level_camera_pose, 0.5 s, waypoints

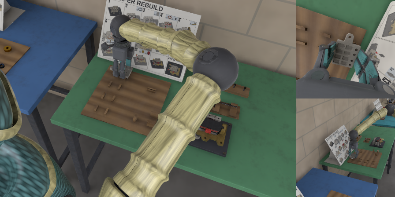R -52 921 888, 1 100 1, 31 -1 95, 63. Base. Camera 971, 5 78 62, 100 -7 0
R487730472501600501531499595063 B500500500

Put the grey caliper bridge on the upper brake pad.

R527721441501600500532500595053
